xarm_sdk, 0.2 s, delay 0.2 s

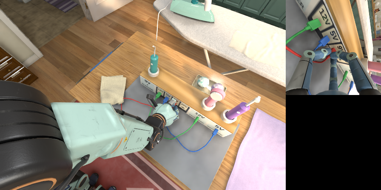R 638 -243 64, 80 -9 -59, 22 -87 44, 5, tips 0 -15 145, -2 0 137, -13 8 145. Base. Camera 364 -270 661, 37 25 -89, 51 -86 -3
arm.set_servo_cartesian([638.2, -243.5, 63.9, 143.1, -42.8, 41.3])
arm.set_gripper_position(33)
arm.move_thumb(0.0, -14.9, 145.1)
arm.move_index(-1.9, -0.3, 137.1)
arm.move_middle(-13.0, 8.1, 144.6)
base.move(0.0, 0.0, 0.0)

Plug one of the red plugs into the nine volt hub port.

arm.set_servo_cartesian([638.2, -243.5, 63.9, 143.1, -42.7, 41.3])
arm.set_gripper_position(35)
arm.move_thumb(0.0, -17.0, 145.1)
arm.move_index(0.0, 0.4, 136.7)
arm.move_middle(-15.1, 9.5, 144.9)
